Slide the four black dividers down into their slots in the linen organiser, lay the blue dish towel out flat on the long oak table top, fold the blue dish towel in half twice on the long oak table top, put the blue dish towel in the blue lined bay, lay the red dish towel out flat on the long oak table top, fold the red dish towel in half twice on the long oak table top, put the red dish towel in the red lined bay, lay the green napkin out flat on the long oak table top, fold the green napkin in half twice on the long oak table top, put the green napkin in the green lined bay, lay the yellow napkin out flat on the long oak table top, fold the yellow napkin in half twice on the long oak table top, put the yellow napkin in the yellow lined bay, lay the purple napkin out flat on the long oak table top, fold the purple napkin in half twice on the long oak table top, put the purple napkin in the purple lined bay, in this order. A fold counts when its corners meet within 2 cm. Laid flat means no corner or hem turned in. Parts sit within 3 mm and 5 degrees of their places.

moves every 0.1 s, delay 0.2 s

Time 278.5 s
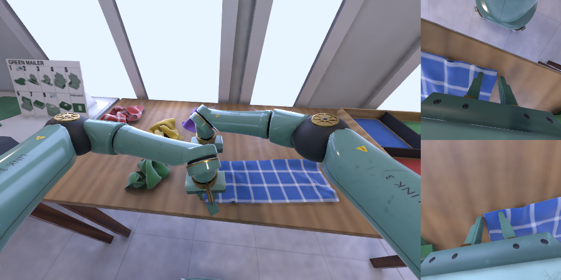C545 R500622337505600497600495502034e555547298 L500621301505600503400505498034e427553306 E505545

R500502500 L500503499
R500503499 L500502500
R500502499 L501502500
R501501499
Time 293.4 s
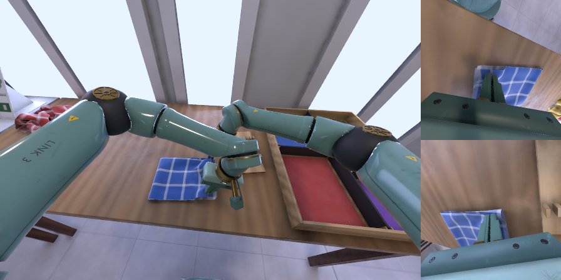C545 R502616339462592498592538496002e578553295 L501616303462593503407462502003e453539308 E505545

R506507499500500503500 L506507499
L503504499
R500501500
L500501500500500500500
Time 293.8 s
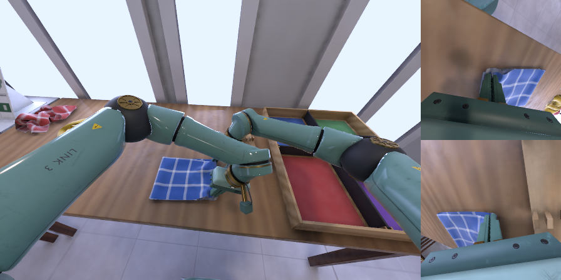C545 R506620339456590499590544496002e584558293 L505620303456590504410456502003e462542306 E505545

hold
hold
R500499500500500501514 L500500499500500499510
R500499500500500501512
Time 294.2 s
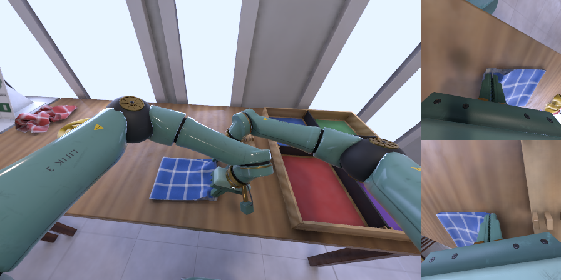C545 R506621339456590499590544496002e584559293 L505620303456590504410456502004e463543306 E505545

hold
hold
hold
hold
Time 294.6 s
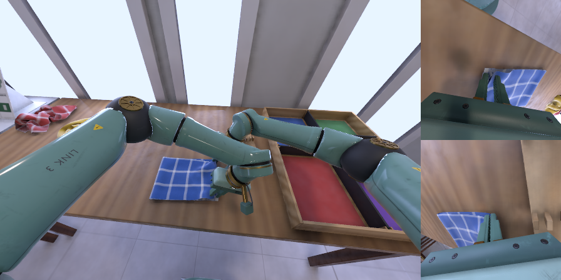C545 R506620339455590499589544496008e584559293 L505620303457590504410457502013e463543306 E505545

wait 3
R503499499 L503500500
R507497499500500499500 L506499500
R510493499500500496500 L510495500500500497500
R510490499500500493500 L511491500500500493500
